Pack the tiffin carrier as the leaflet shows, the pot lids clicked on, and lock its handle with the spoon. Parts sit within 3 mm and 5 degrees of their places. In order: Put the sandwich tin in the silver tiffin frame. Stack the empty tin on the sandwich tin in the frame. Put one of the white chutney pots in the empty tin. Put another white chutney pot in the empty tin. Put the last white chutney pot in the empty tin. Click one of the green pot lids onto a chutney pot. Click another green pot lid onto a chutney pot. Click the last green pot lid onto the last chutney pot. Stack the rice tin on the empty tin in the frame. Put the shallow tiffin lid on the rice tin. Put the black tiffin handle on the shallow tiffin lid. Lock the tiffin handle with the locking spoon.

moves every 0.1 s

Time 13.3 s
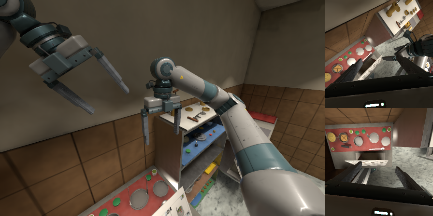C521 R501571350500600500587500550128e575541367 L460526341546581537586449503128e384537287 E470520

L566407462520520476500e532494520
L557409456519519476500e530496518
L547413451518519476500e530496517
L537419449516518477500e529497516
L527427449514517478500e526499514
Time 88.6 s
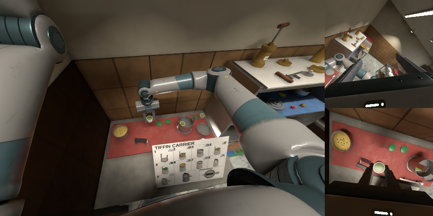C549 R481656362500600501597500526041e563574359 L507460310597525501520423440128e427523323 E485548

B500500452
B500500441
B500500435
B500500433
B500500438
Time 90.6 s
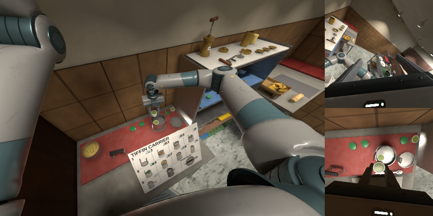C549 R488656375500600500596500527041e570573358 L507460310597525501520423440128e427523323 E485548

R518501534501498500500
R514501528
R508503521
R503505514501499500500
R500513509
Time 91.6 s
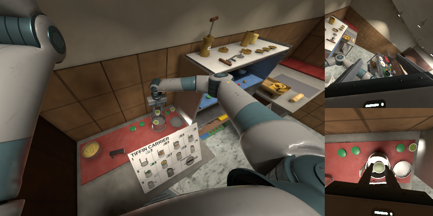C549 R492672387500600501596500529041e569580356 L507460310597525501520423440128e427523323 E485548

R499519499
hold
hold
hold
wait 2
R500502499
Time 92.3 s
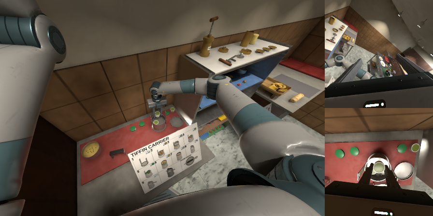C549 R492676388500600501596500529041e568583356 L507460310597525501520423440128e427523323 E485548

R500505500
R500510499
R499513499
R499516499500500500500
R499517499
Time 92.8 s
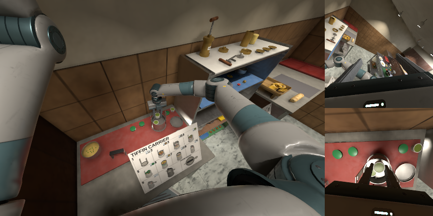C549 R492681388500600501596500529041e567586355 L507460310597525501520423440128e427523323 E485548

R500517499
R500516500
R500513500
R500510499500500500500
hold
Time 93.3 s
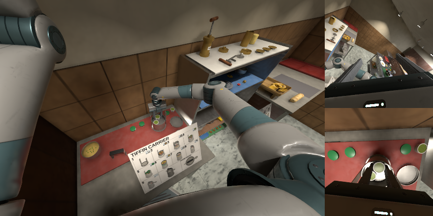C549 R492687388500600501596500529041e566590354 L507460310597525501520423440128e427523323 E485548

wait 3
R499499499
hold
R499500499
R499501498
hold
R499502498
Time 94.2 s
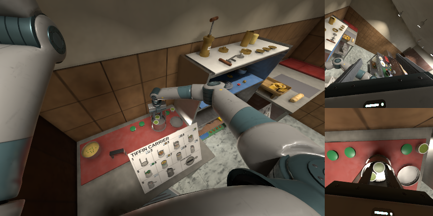C549 R492688388500600501596500529041e565590354 L507460310597525501520423440128e427523323 E485548

hold
R500502498
R500502498
R500502498
R500502499
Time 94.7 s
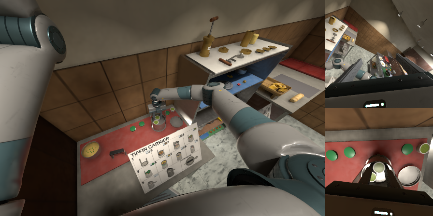C549 R492689388499600501596500529041e565591354 L507460310597525501520423440128e427523323 E485548

R500502499
R500503499
R500499499
hold
hold
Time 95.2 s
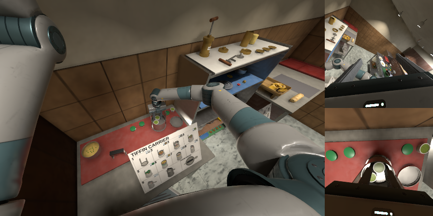C548 R492690388500600501596500529041e564591354 L507460310597525501520423439128e427523324 E485548

hold
hold
hold
R501499499
hold
hold
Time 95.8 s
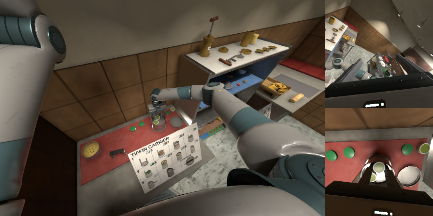C549 R492690388499600501596500529041e565591354 L507460310597525501520423440128e427523323 E485548

hold
R500499499500500500514
R500499499500500500506
hold
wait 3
R500491499
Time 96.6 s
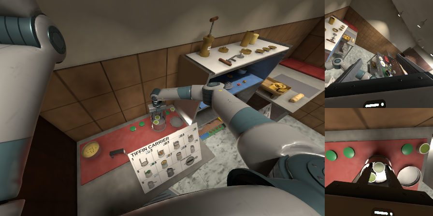C549 R492690388499600501596500529047e565591354 L507460310597525501520423440128e427523323 E485548

R500483499
R501472499
R501465499
R501461499
R500461499
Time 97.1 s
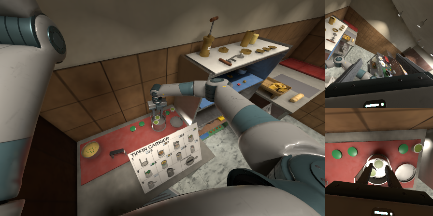C549 R492679388499600501596500529047e568585355 L507460310597525501520423440128e427523323 E485548

R500467498
R500475498
R501484498
hold
hold
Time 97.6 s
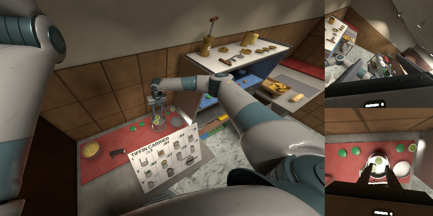C549 R493670388499600501596500529047e570580356 L507460310597525501520423440128e427523323 E485548

hold
hold
R499499499e494494502
Re493482504
Re487470507
Re486465507
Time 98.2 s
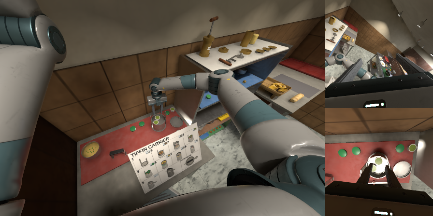C549 R492670388499600501596500530047e568575358 L507460310597525501520423440128e427523323 E485548

Re484463506
Re481463505
Re477463504
Re477464503
Re474467501 Le499504501
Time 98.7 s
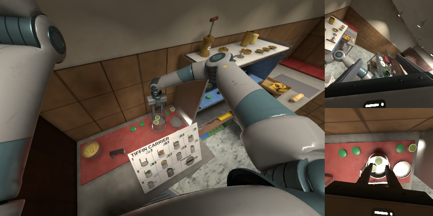C549 R492670388499600501596500530047e561559360 L507460310597525501520423440128e427523323 E485548

Re474468499
Re471470498
Re470473497
Re470476496
Re470479495
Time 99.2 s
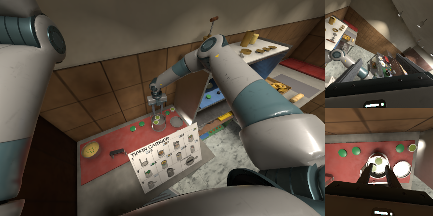C549 R492670388499600501596500529047e550545359 L507460310597525501520423440128e427523323 E485548

Re473483495
hold
hold
hold
hold
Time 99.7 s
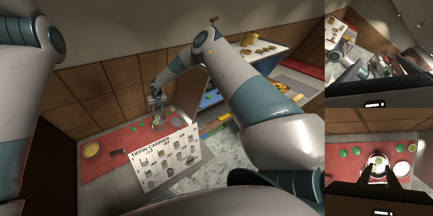C549 R493670388499600501596500529047e544540358 L507460310597525501520423440128e428524324 E485548

R500499502500504500513e502510502
R499499506500509500500e506515503
R498500511500515500500e508521504
R498500514500519500500e508523504
R499500516500522500500e508522503
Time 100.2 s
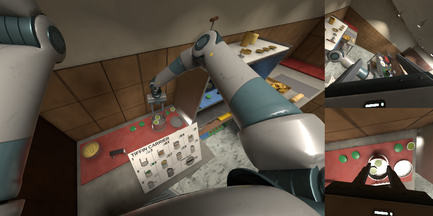C549 R492670392500600500599500516060e546544358 L507460310597525501520423440128e428523323 E485548

R500500516500523500500e507523503
R502500516500523500500e507521502
R504501515500523500500e508522502
R504501513500523500500e508523502
R505502511501524500500e508522502
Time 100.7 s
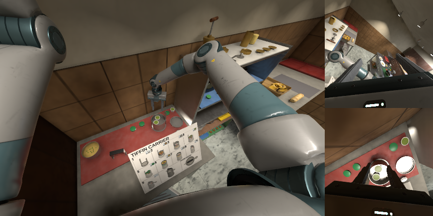C549 R493671399500600500598500482060e550552359 L507460310597525501520423440128e427523323 E485548

R506503511501524500500e508522502
R508505512501523500500e509522500
R509506512500523500500e509526500
R512509512500523500500e508527500
R514511512500523500500
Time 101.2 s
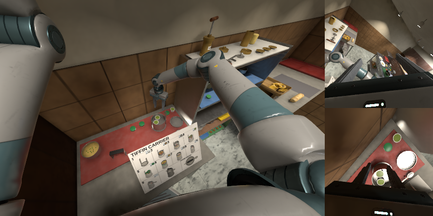C549 R496673404500600500587500450060e554560360 L507460310597525501520423440128e427523323 E485548

R515514511501523500500
R516515510501523500500e505522499
R517516509501523500500e508524498
R516514507500519500500
R513510505500515500500
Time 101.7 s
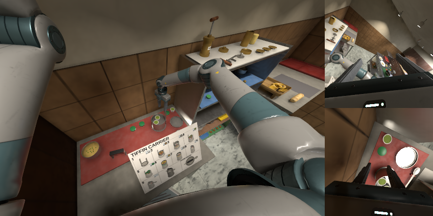C549 R503679409500600500566500425060e558567359 L507460310597525501520423440128e427523323 E485548

R508506503
hold
hold
hold
hold
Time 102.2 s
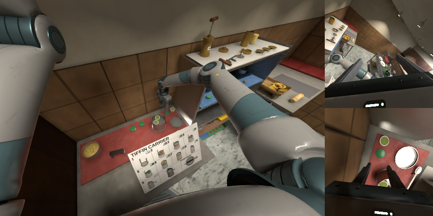C549 R505681410500600500561500420060e559569359 L507460310597525501520423440128e427523323 E485548

hold
R502505500500502500500
R504512503500504500500
R508521506500506500500
R511526508501508500500
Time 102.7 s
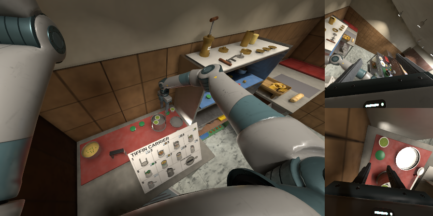C549 R507686412500600500557500418060e558572359 L507460310597525501520423440128e427523323 E485548

R515526510501509500500
R518524511501509500500
R520518513501508500500
R522514513501506500500
R525510514
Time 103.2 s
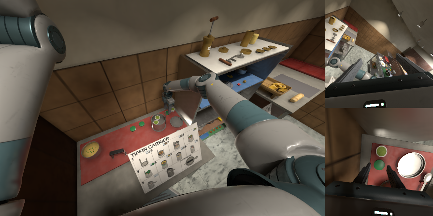C549 R515695417500600500547500412060e557582357 L507460310597525501520423440128e427523323 E485548

R527508514500502500500
R525505511
R520502508500501500500
R512499504
hold
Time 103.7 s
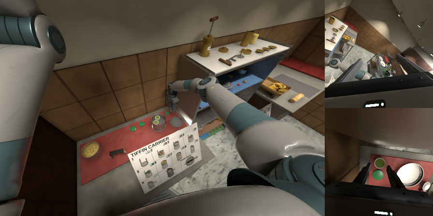C549 R523697421500600500546500411060e558586355 L507460310597525501520423440128e427523323 E485548

hold
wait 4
R499498497
hold
hold
hold
